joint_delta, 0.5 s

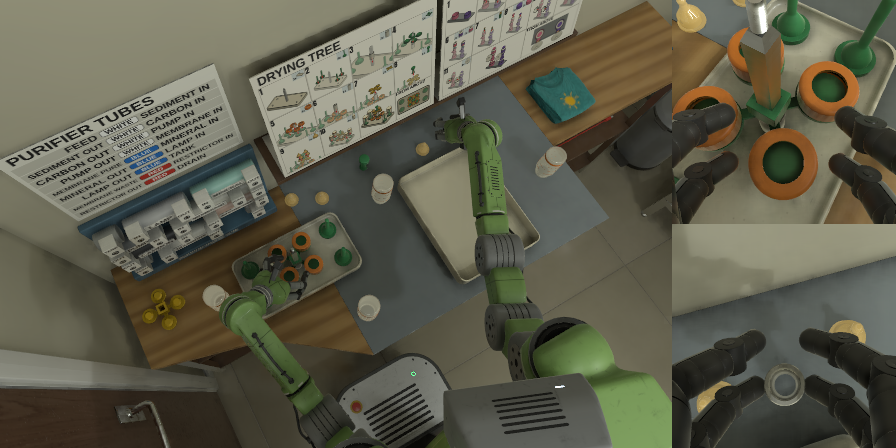R joints 27 30 39 29 28 -70 96, 735 -490 88, 60 -16 -78, -26 -97 0, 21, tips 18 -19 146, 18 18 146, -18 21 147, -18 -21 147. L joints 12 -22 74 58 77 -114 64, 551 131 106, 33 -58 -74, -87 -50 0, 64, tips 18 40 146, 18 -40 147, -18 -40 146, -18 41 147. Torso joints 730. Base. Camera 216 165 1397, 29 -15 -95, -47 -88 -1

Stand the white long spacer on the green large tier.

R524213648746678556304502t500499500i500501500m500497499r500503499 L528516576494540412613501t500500500i500499500m500500500r500500500
